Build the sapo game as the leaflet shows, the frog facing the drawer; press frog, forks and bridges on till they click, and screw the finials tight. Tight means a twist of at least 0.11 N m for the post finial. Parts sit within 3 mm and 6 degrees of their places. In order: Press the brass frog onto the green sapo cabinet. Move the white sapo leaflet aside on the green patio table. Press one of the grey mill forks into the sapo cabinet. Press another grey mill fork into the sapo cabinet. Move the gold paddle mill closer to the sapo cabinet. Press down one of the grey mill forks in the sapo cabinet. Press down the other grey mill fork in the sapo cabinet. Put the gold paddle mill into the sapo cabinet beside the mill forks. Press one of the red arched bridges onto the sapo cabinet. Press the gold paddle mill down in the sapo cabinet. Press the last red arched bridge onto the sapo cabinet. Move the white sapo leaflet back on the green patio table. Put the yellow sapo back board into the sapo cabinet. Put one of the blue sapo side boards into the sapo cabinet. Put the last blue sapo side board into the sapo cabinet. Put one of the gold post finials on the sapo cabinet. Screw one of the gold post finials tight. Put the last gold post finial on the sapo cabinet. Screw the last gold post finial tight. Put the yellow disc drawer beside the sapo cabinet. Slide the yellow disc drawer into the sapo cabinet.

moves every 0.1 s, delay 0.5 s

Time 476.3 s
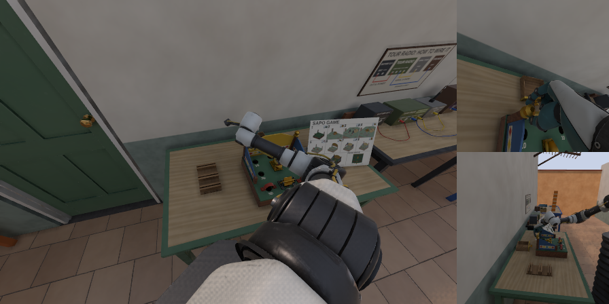C546 R524636403500600500520500598008t505531624i525562626m506545569r490542562l478541556e571593316 E454546

Rt502497500i499503500
Rt501495500i500504500
Rt498497500i503502500
Rt491500500i508500500
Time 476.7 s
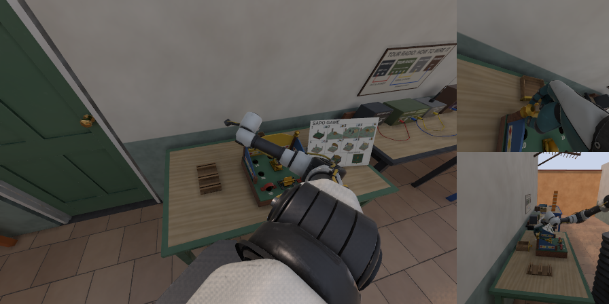C546 R524636403500600500520500598012t513528625i516565626m506545569r490542562l478541556e571593316 E454546

Rt486504500i513496500
Rt486507500i514493500
Rt492508499i508492499
Rt501510499i500491498
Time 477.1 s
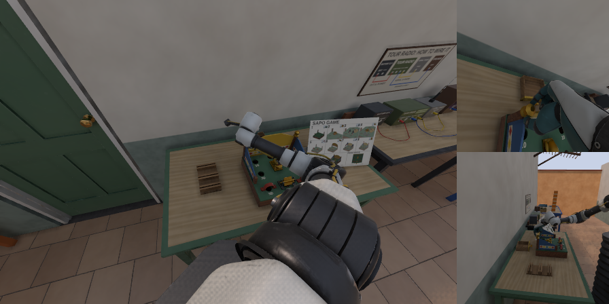C546 R524636403500600500520500598018t514524625i516569626m506545569r490542562l478541556e571593316 E454546

Rt507512499i494489497
Rt509511499i493488497
Rt509506500i494491498
Rt510505500i494491497
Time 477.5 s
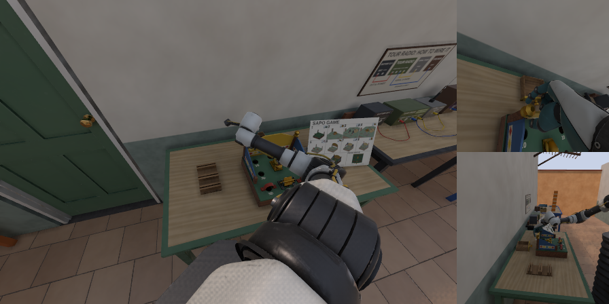C546 R524636403500600500520500598009t499529625i532562626m506545569r490542562l478541556e571593316 E454546

Rt510505499i493491496
Rt510506498i493491496
Rt511507498i493491496
Rt512508497i494490496
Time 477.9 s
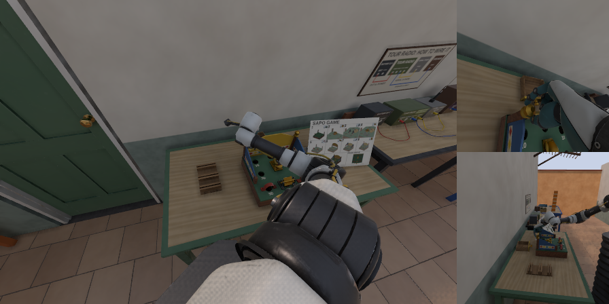C546 R524635403500600500520500598002t502535624i529560626m506545569r490542562l478541556e571594316 E454546

Ri494489496
Rt510511497
Ri498488497
Rt502498500i498501500
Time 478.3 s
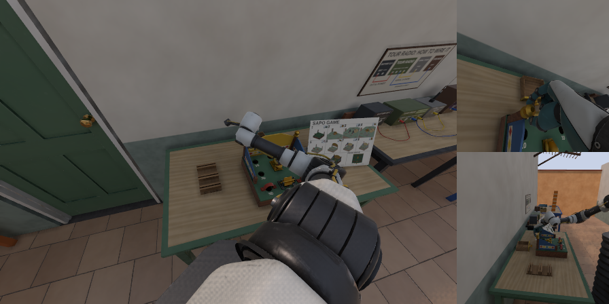C546 R524636403500600500520500598009t506530625i523563626m506545569r490542562l478541556e571593316 E454546

Rt501495500i499504500
Rt499496500i501504500
Rt494498500i506502500
Rt488502500i512498500
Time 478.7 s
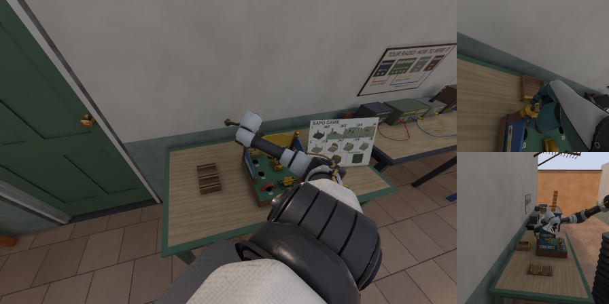C546 R524636403500600500520500598012t513528625i516565626m506545569r490542562l478541556e571593316 E454546

Rt485506500i514493500
Rt489508499i510492499
Rt497509499i503491499
Rt505511499i496490498
